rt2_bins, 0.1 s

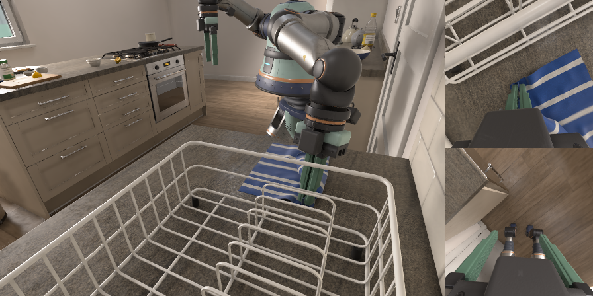R 404 73 1093, 0 0 -100, 0 -100 0, 80. L 400 681 925, 17 7 -98, 38 -93 0, 2. Camera 650 995 1236, -24 -85 -47, -95 30 -5

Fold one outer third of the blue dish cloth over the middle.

0 128 128 128 128 128 128 0 129 128 131 128 128 130 255
